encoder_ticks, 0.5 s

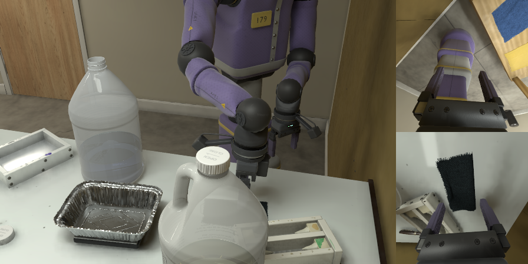R joints 53 36 -45 52 52 -87 -48, 416 -303 921, -4 -6 -100, -80 60 0, 68. L joints 10 0 -50 90 6 -95 50, 225 -29 831, 0 0 -100, 0 -100 0, 68. Torso joints 470. Camera 922 -674 1428, -76 41 -50, 48 88 -2
2654,2459,1531,2639,2635,1057,1507,68,2158,2048,1480,3077,2112,965,2619,68,470

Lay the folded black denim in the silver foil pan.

2631,2467,1542,2647,2644,1081,1502,68,2158,2048,1479,3077,2111,965,2620,68,470
